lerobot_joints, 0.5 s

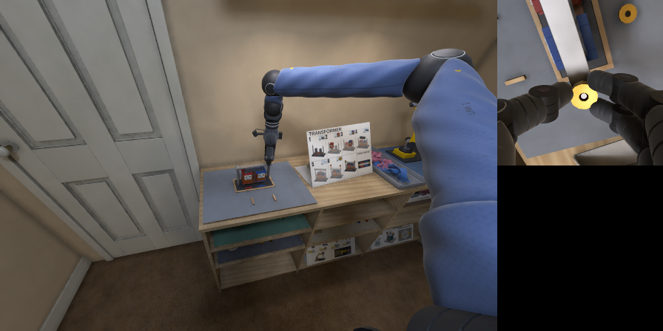R joints 113 40 -111 98 -82 16 167, 797 -269 158, 0 0 -100, 93 -36 0, 14, tips 0 -18 175, 15 16 177, -15 21 177. Torso joints 599. Camera 143 -24 630, 79 -17 -59, -21 -98 0
{"j1.pos": 112.5, "j2.pos": 40.2, "j3.pos": -110.6, "j4.pos": 98.4, "j5.pos": -82.0, "j6.pos": 15.6, "j7.pos": 167.4, "grip.pos": 9, "thumb_x.pos": 0.0, "thumb_y.pos": -18.4, "thumb_z.pos": 175.4, "index_x.pos": 15.2, "index_y.pos": 16.0, "index_z.pos": 176.8, "middle_x.pos": -15.2, "middle_y.pos": 20.6, "middle_z.pos": 177.3, "t1.pos": 598.6}

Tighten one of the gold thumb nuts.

{"j1.pos": 114.2, "j2.pos": 39.9, "j3.pos": -113.0, "j4.pos": 98.6, "j5.pos": -80.4, "j6.pos": 16.8, "j7.pos": 166.5, "grip.pos": 1, "thumb_x.pos": 0.0, "thumb_y.pos": -19.4, "thumb_z.pos": 175.5, "index_x.pos": 15.2, "index_y.pos": 17.0, "index_z.pos": 176.8, "middle_x.pos": -15.2, "middle_y.pos": 21.6, "middle_z.pos": 177.3, "t1.pos": 597.3}
